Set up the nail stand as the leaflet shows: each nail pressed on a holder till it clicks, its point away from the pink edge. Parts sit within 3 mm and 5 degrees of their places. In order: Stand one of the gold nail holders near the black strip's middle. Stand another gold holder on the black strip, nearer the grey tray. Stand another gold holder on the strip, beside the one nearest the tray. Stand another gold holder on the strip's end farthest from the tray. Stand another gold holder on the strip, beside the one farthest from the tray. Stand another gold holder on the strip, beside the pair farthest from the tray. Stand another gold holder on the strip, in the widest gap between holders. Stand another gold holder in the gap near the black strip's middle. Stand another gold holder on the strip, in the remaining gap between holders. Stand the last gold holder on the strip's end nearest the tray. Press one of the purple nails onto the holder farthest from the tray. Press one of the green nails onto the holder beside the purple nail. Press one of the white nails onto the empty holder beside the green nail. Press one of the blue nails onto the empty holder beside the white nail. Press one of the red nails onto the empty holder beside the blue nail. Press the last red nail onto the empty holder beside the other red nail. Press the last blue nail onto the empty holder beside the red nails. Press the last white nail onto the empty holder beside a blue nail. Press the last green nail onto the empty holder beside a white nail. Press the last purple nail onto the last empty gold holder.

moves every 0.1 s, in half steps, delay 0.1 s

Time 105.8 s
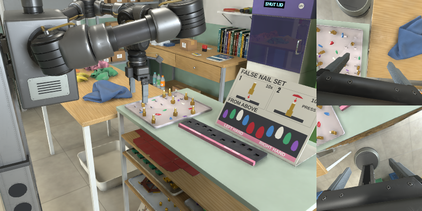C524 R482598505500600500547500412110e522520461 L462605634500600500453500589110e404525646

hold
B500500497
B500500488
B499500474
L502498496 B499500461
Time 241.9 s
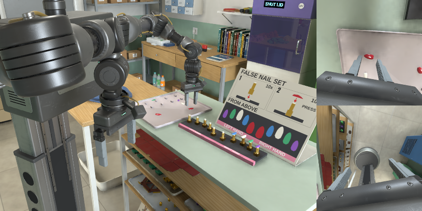C524 R476598408500600500452500412110e463520350 L544651604500600500410500457042e497544617

L500524500
L500514500
hold
L498502500
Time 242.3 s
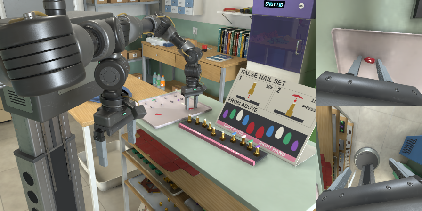C524 R476598408500600500452500412110e463520350 L544656604500600500410500456042e500544615

hold
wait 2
L500500500500500500484
hold
hold
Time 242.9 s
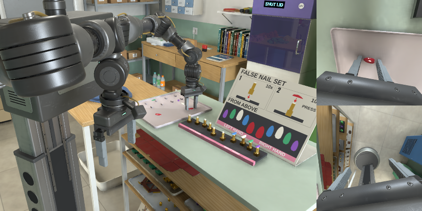C524 R476598408500600500452500412110e463520350 L544656604500600500410500456041e500544615

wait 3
L500500500500500500494
hold
hold
L500484500
L500464496
L500440472500498500500
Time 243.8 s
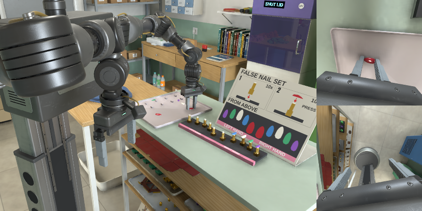C524 R477598408500600500452500412110e463520350 L544655604500600500410500456031e500544616

L499426444500496500500e479500508
L500434410500494502500
L502452386500492502500
L503476372500492502500
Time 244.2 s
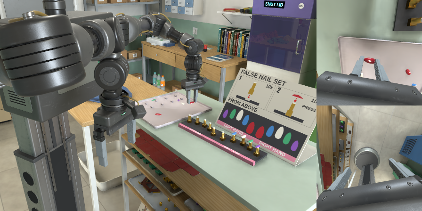C524 R476598408500600500452500412110e463520350 L544642594501600500411501454031e496544617

L506488366500492500500
L508496368498490500500
L514498369498490500500
L527500372500492502500
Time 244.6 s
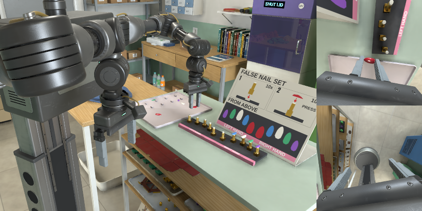C524 R477598408500600500452500412110e463520350 L545639568501600501414501449031e510544610

L541500373500492502500
L559500381500490500500e599500404
L568500386498490500500e591494398
L574498394498492500500e577496400
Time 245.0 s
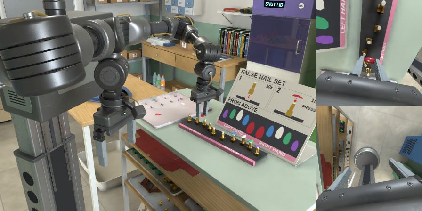C524 R476598408500600500452500412110e463520350 L552639543500600500418500443031e530545593

L567500406500492500500
L557502421500492498500
L546504438500492498500
L530504458
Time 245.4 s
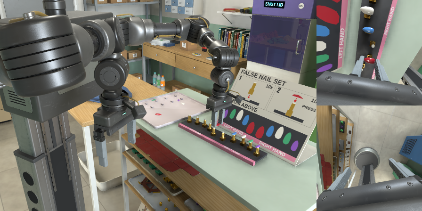C524 R476598408500600500452500412110e463520350 L566639523499600500421500438031e544545573

L518504474
L507504489500498498500
hold
hold
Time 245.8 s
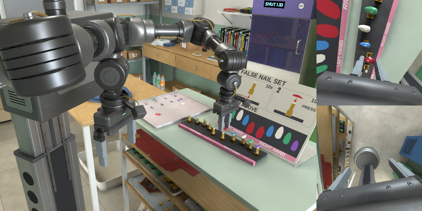C524 R476598408500600500452500412110e463520350 L570640517500600500423500436031e547546566

hold
L500506500
L500512500
L500518500
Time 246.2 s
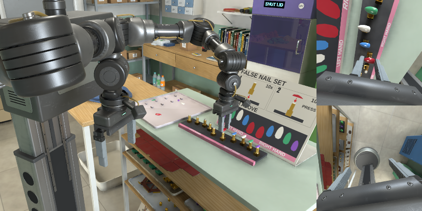C524 R476598408500600500452500412110e463520350 L570641517501600500423501436031e547546566

L498516500
L498512500
hold
L500504500
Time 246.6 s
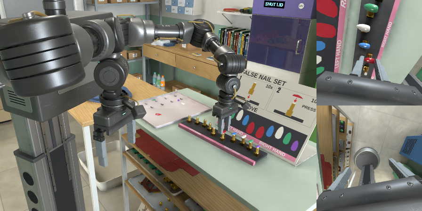C524 R476598408500600500452500412110e463520350 L570643517501600500423501436031e547548566

L500500500
L500496500
L500492500
hold
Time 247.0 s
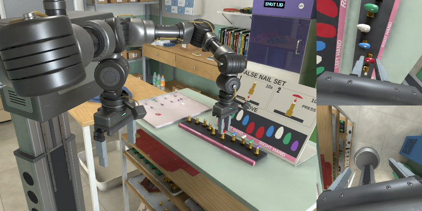C524 R477598408500600500452500412110e463520350 L570643517500600500423501436031e547548566

L498494500
hold
hold
hold
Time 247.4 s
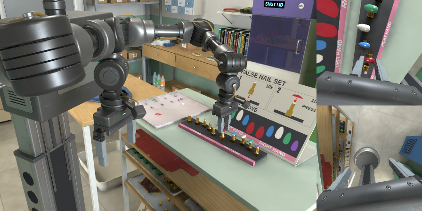C524 R476598408500600500452500412110e463520350 L570642517501600500423501436031e547547566

L500504500
L500508500500500500515
L500508500500500500509
hold
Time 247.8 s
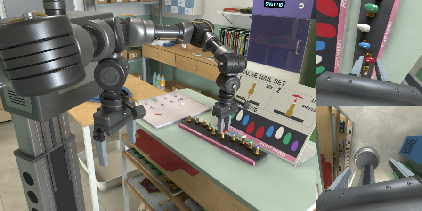C524 R476598408500600500452500412110e463520350 L570643517500600500423501436042e547548566

hold
hold
hold
L498498502500496500500
L491490507500484500500
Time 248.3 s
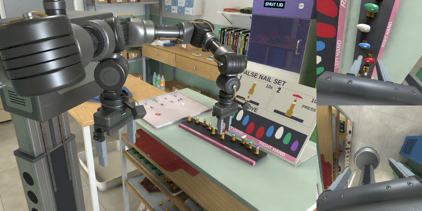C524 R476598408500600500452500412110e463520350 L570643517500600500423501436040e547548566

L480482520500468500500
L456480544500450500500
L432484568500436500505
L414488583500430500500e443492595
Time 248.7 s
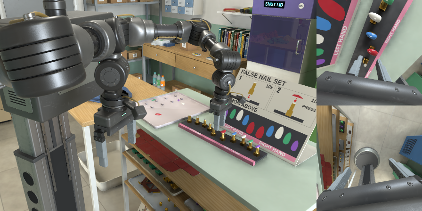C524 R477598408500600500452500412110e463520350 L564640523500600501443501418040e544547572

L408492590500430502500e433492598
L405496592500430502500e425494596
L406500588500430500505e418498591
L406500588500430500505e410494588
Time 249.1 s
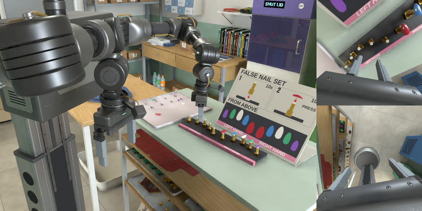C524 R476598408500600500452500412110e463520350 L546639541500600500488500401045e531546591

L406500590500428502500
L405498592500428502497
L403500592500430502500
L403502592500430500500
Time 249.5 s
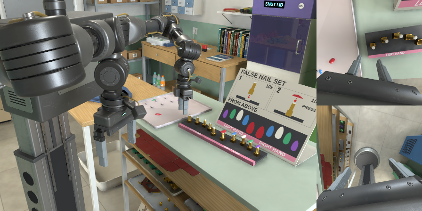C524 R477598408500600500452500412110e463520350 L527639560500600500538500408043e511544609

L406508590500430500500e360480558
L408514586500430500500e361480546
L419520577500432500500e377484531
L436528563500436502500e406492518
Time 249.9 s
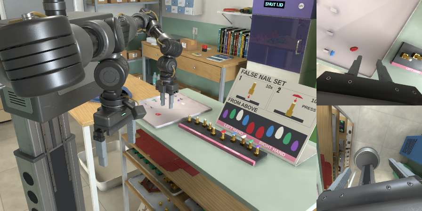C524 R476598408500600500452500412110e463520350 L508641578500600500578500437043e483541621

L456534544500442500500e437502510
L476532524500456500500
L489524509500470500500
L498514502500484500500
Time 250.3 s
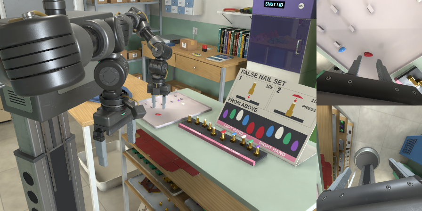C524 R476598408500600500452500412110e463520350 L500647586500600500595500470043e469540624

hold
hold
hold
L500512500
L500524500
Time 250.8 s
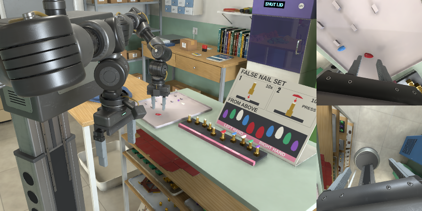C524 R476598408500600500452500412110e463520350 L500648586500600500597500474043e469540624

L498532500500498500500
L498532500
L498526502
L500516500
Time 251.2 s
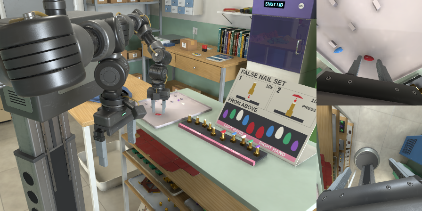C524 R477598408500600500452500412110e463520350 L500654586500600500597500475043e472543624

hold
hold
L498500500
hold
hold
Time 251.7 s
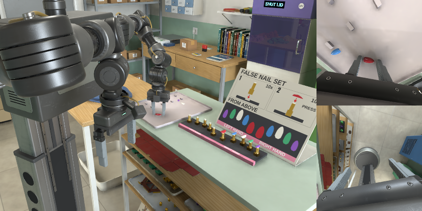C524 R476598408500600500452500412110e463520350 L500656586500600500597500475043e473544623

L500500500500500500483
hold
hold
hold
hold
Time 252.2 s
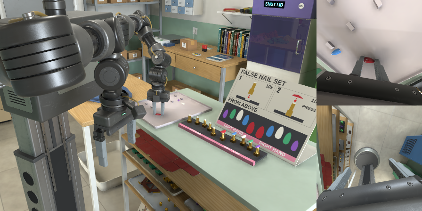C524 R476598408500600500452500412110e463520350 L500656586500600500597500475031e473544623

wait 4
L500482500e490494499
L502462496e484486503
L522436478500492500500e504482500
L544426456500482500500e541486496
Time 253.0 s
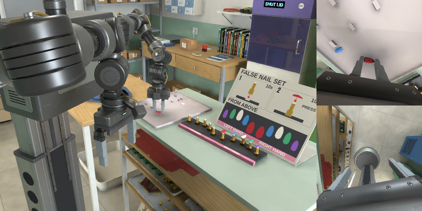C524 R476598408500600500452500412110e463520350 L500651586500600500597500475031e471542624

Re500498502 L572436432502472502500e594498482
L590458416502464502500
L601478407500460502500
L603490405500460500500
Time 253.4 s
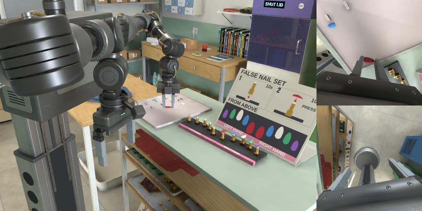C524 R476598408500600500452500412110e463520350 L515639571500600500600500496031e487542620

L601496405500460500500
L599498404500460500500
L599498404500460498500
L599500406500460498500e604506411
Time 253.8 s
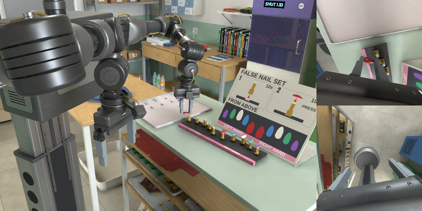C524 R476598408500600500452500412110e463520350 L535639552499600500597501524031e515545606

L596500410500460498500e590504412
L592500418500460500500e578502413
L574502430500464500500e559502427
L559504443500468498500
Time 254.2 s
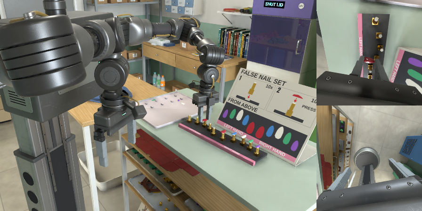C524 R477598408500600500452500412110e463520350 L554639534499600500587501550031e534546588

L540506461500474498500
L524506476498482498500
L511504489498490500500
hold
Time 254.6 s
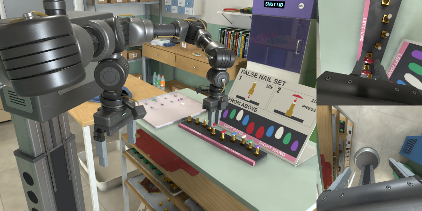C524 R477598408500600500452500412110e463520350 L562640527500600500577500564031e541547578

L500500500500500500500
hold
hold
L498504500500502500500
L498510502
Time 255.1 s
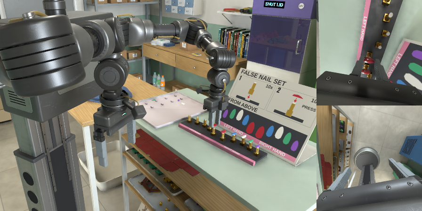C524 R476598408500600500452500412110e463520350 L562640527500600500577500564031e541547578

L498516502500502500500
L500516502
L500512500
hold
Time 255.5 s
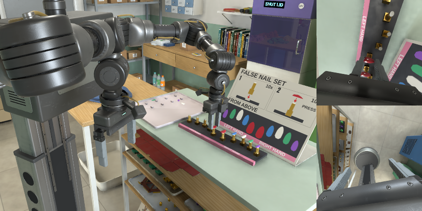C524 R476598408500600500452500412110e463520350 L562643527500600500578500563031e541548578

hold
L500500502
L500494502
L500490500
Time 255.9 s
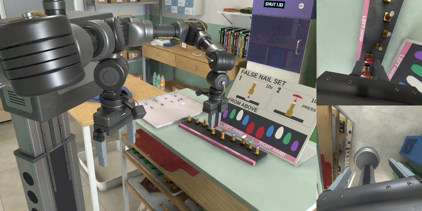C524 R476598408500600500452500412110e463520350 L562643527500600500578500563031e541549578

hold
L498494500
hold
hold
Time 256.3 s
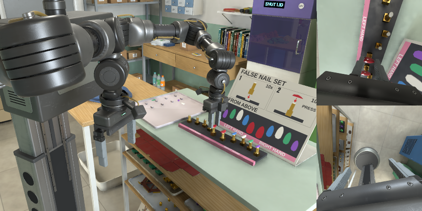C524 R476598408500600500452500412110e463520350 L561642527500600500578500563031e541548578

hold
L500506500
L500510500500500500514
L500508500500500500509
hold
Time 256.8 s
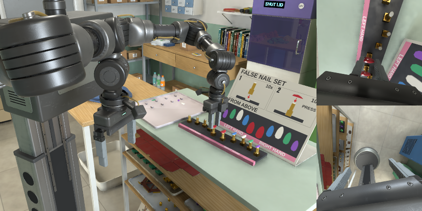C524 R476598408500600500452500412110e463520350 L562643527500600500578500563031e541548578

hold
hold
hold
hold
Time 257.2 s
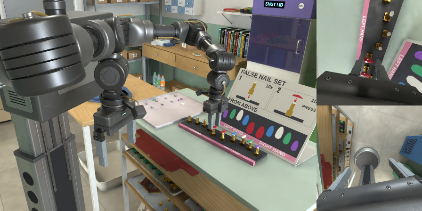C524 R476598408500600500452500412110e463520350 L562643527500600500577500563040e541549578

hold
L498498502
L491486507
L478474518
L450474544
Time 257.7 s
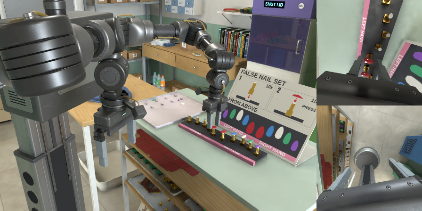C524 R477598408500600500452500412110e463520350 L561641528500600500578500563040e540548579

L422484569
L402496590500502500500
L395500593500506500500
L391502595500508502500
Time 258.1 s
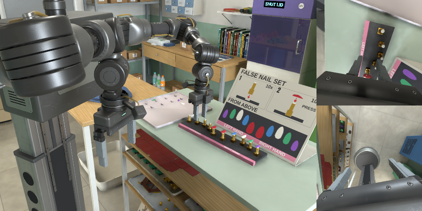C524 R476598408500600500452500412110e463520350 L545639542500600500578500562040e530547593

L393500593500510502500
L393500595500512502500
Re500500500 L395500595500512500500e363482574
L391500595500512500500e347480567
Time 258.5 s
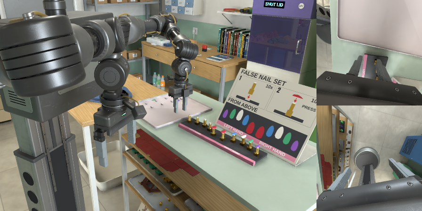C524 R477598408500600500452500412110e463520350 L524639562500600500583500556040e508544611

L390500591500512500500e340478556
L384498586502512500500e334472539
L383500576500510500500e325478525
L382504568500510500500e325484508
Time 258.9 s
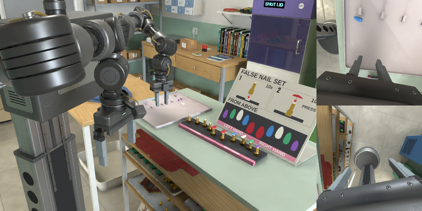C524 R476598408500600500452500412110e463520350 L501639580500600500587500549040e476539623

L388514558500510500500e338492494
L410530546500512500500e373508487
L437540533500510500500e411520486
L466538517500508500500e451526490
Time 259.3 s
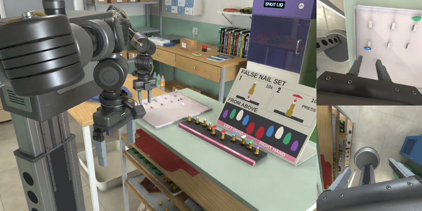C524 R476598408500600500452500412110e463520350 L480643591500600500590500543040e443537623

Re500500500 L485528507e480524496
L498516502500502500500
hold
hold
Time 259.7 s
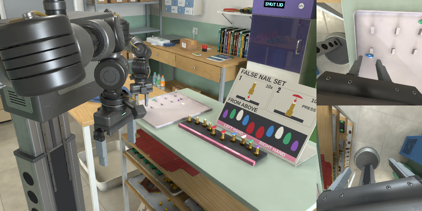C524 R477598408500600500452500412110e463520350 L478648593500600500592500540040e436542622

hold
hold
L502512500
L502526500
L500534500
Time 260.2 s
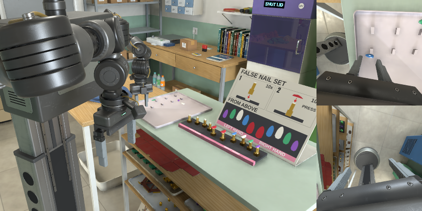C524 R476598408500600500452500412110e463520350 L477649593500600500592500540040e436543622

L500532500
L500524500
L500516500
hold
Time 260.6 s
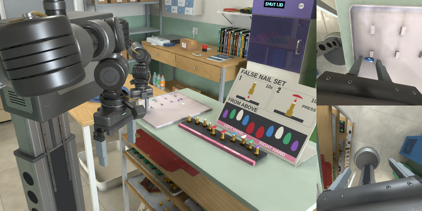C524 R476598408500600500452500412110e463520350 L478655593500600500592500540040e437548621

hold
hold
L500500498500500500483
hold
hold
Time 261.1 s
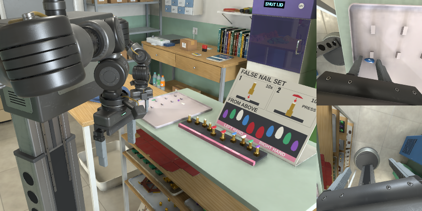C524 R476598408500600500452500412110e463520350 L478656593500600500592500540040e437549621

L500500500
hold
hold
L500500500500500500494
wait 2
L500492500
L500480500500502500500
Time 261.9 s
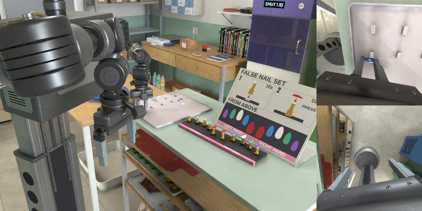C524 R476598408500600500452500412110e463520350 L478656593500600500592500540028e437549621

L502458500500514500500e502466500
L508442497500530500500e510452503
L525432488500550500500e537448511
L546434478500562500500e565458514
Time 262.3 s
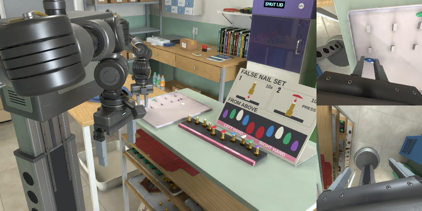C524 R476598408500600500452500412110e463520350 L479647593500600500596500527028e438542622

L567454468500568500500e593480514
L582476461500570500500e615500512
L586494453500570500500e630516508
L587498448500570500500e633518498
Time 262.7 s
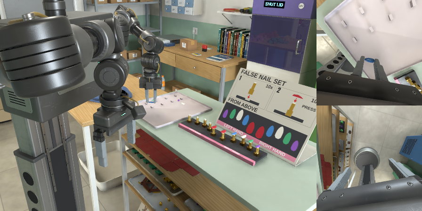C524 R476598408500600500452500412110e463520350 L493639586500600500598500479028e454537624

L583500445500568500500e627522489
L581500445500568500500
L581498443500568500500
L582498441500568500500
